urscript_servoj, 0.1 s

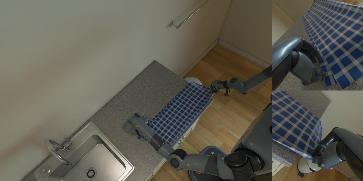R joints 51 96 -103 131 0 -38 103, 436 -290 944, -1 1 -100, 100 0 -1, 0, tips 16 38 123, 24 49 124, 6 51 124, -13 47 121. L joints 46 36 -20 52 81 -90 -86, 633 290 951, 0 0 -100, 2 100 0, 34, tips 17 -22 123, 26 -72 124, 6 -72 125, -15 -73 121. Torso joints 780. Camera 250 567 2276, 42 -30 -86, -71 -70 -11
servoj([0.8942, 1.6817, -1.7957, 2.2938, 0.0000, -0.6647, 1.8023]) # right
rq_move(255) # right
set_thumb([0.016, 0.038, 0.123]) # right
set_index([0.024, 0.049, 0.124]) # right
set_middle([0.006, 0.051, 0.124]) # right
set_ring([-0.013, 0.047, 0.121]) # right
servoj([0.8050, 0.6221, -0.3464, 0.9007, 1.4160, -1.5765, -1.5050]) # left
rq_move(165) # left
set_thumb([0.017, -0.022, 0.123]) # left
set_index([0.026, -0.072, 0.124]) # left
set_middle([0.006, -0.072, 0.125]) # left
set_ring([-0.015, -0.073, 0.121]) # left
set_torso([0.780])

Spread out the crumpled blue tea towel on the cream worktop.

servoj([0.8944, 1.6810, -1.7956, 2.2939, 0.0008, -0.6654, 1.8020]) # right
set_thumb([0.022, 0.070, 0.107]) # right
set_index([0.022, 0.029, 0.115]) # right
set_middle([0.006, 0.042, 0.119]) # right
set_ring([-0.012, 0.047, 0.121]) # right
servoj([0.8158, 0.5889, -0.3587, 0.8336, 1.4108, -1.5490, -1.5553]) # left
rq_move(164) # left
set_thumb([0.017, -0.021, 0.123]) # left
set_middle([0.006, -0.072, 0.124]) # left
